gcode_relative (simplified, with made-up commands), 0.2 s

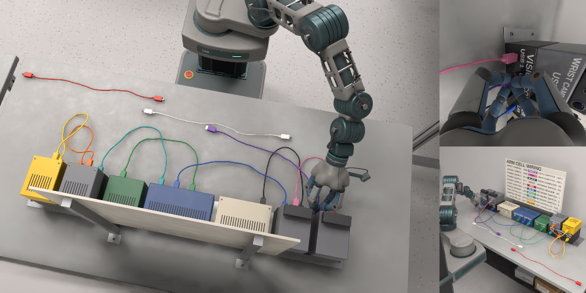R 648 423 60, 71 -6 -70, 47 -71 53, 7, tips 0 -18 155, 9 0 151, 0 8 151, -21 0 157. Base. Camera 927 152 1248, -33 -5 -94, -17 98 1

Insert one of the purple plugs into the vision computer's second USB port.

G91 G1 X4.3 Y-0.7 Z0.3 A0.0 B0.0 C0.0 S0.0
